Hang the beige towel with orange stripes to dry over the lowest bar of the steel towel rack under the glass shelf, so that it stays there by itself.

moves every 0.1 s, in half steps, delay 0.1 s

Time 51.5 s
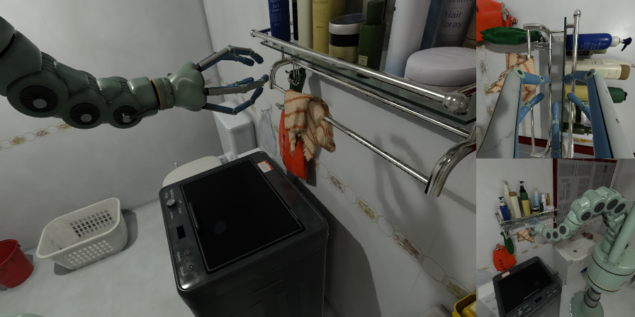C536 R501549394585515551550442436056t500465692i532490691m520528691r480528691l468489691e416493330

R484498494495488505500t500498500i503499500m501502500r499502500l498499500
R485496491495488505500t500493500i507498500m504506500r496506500l494498500e503476472
R485496491493488506500t500498500i502499500m501502500r499502500l498499500e511472470
R485496491493488504500t500494500i506498500m504505500r496505500l494498500e513472470
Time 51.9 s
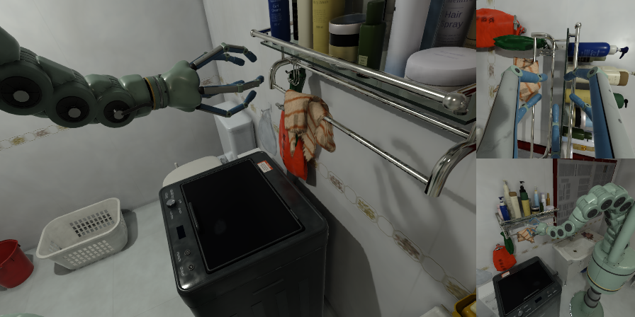C536 R497549393579521558558441443068t500459692i538488691m524532691r476532691l462488691e417489324

R483496492493488504500t500498500i502499500m501502500r499502500l498499500e514476474
R483494492495490505500t500493500i506498500m504506500r496506500l493498500e516474473
R482494494495490505500t500498500i502499500m501502500r499502500l498499500e516476473
R485496498495490503500t500494500i506498500m504505500r496505500l494498500e511482479
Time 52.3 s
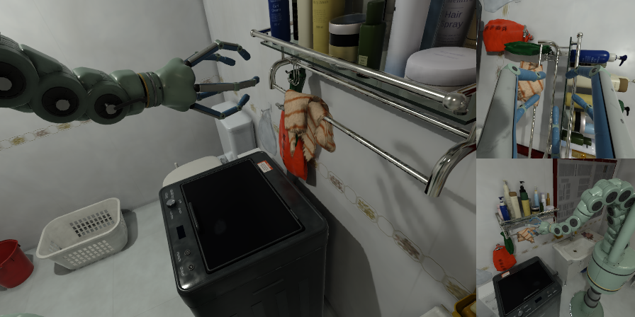C536 R493548392573526564564441451079t500454692i543486691m527537691r473537691l457486691e420484318

R489498499t500490500i510497500m506508500r494508500l490497500e507488486
R496500499498496500500t500485500i514495500m509512500r491512500l486495500e502494493
Rt500484500i516495500m510514500r490514500l484495500e499498496
Rt500484500i516495500m510514500r490514500l484495500
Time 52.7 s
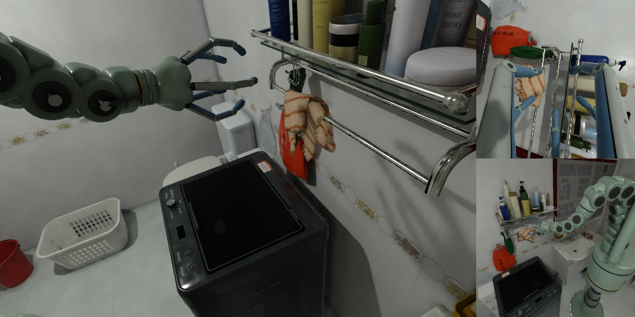C536 R491548392569528566567440455106t500440692i556482692m535548691r465548692l444482691e420482316

Rt500484500i516495500m510514500r490514500l484495500
Rt500484500i516495500m510513500r490513500l484495500
Rt500484500i516495500m510513500r490513500l484495500
Rt500486500i516495500m510513500r490513500l484495500
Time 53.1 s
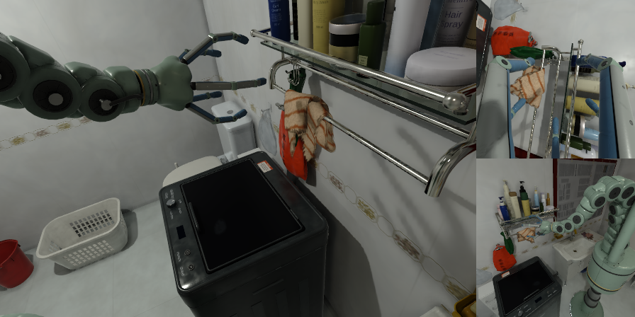C536 R491548392569528566567440455152t500417692i578475692m548566692r452566692l422475692e420482316

Rt500487500i515495500m509512500r491512500l485495500
Rt500492500
Rt500495500l497499500
hold
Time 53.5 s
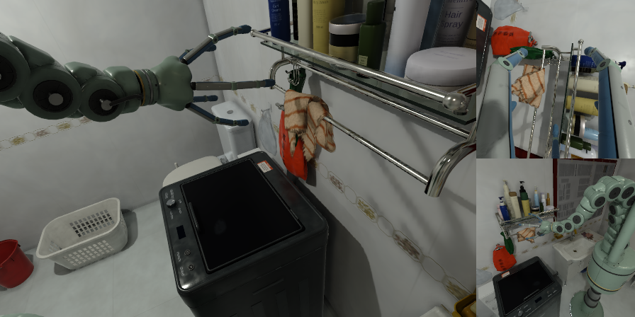C536 R491548392569528566567440455182t500401692i596469692m559581692r441581692l404469692e420482316

hold
hold
hold
hold
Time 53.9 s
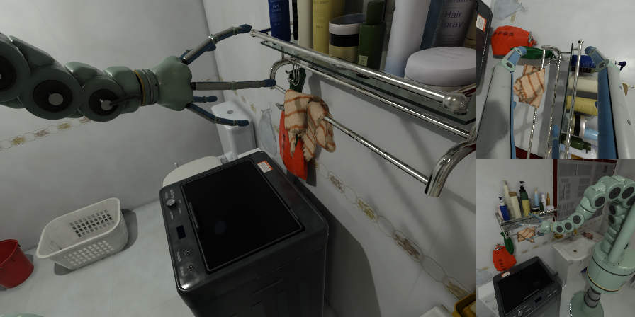C536 R491548392569528566567440455182t500400692i596469692m559581692r441581692l405469692e420482316

hold
hold
hold
hold
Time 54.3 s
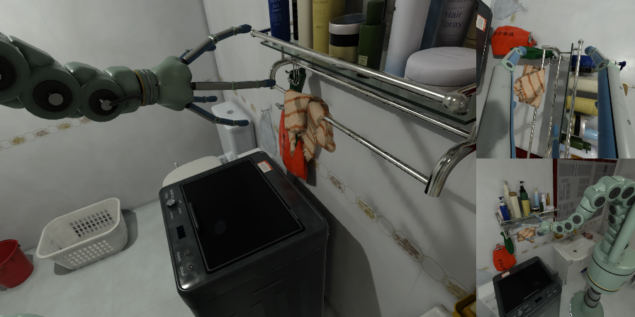C536 R491548392569528566567440455182t500400692i596469692m559581692r441581692l405469692e420482316

done
